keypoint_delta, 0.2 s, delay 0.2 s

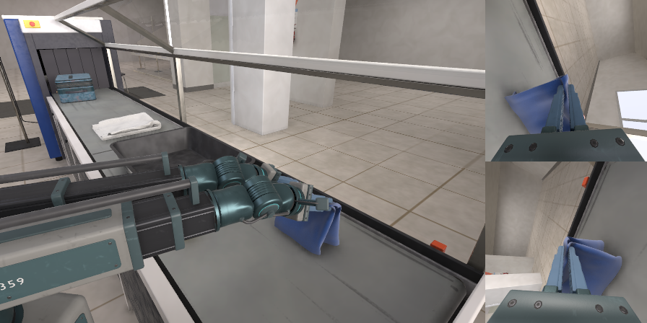R 207 389 576, 73 43 53, -18 87 -46, 8. L 139 389 670, 73 43 53, 48 -87 4, 8. Camera 529, 0 42 91, 100 1 0

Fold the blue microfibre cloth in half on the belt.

R519486513506475504512469512 L519486514505475505514469508
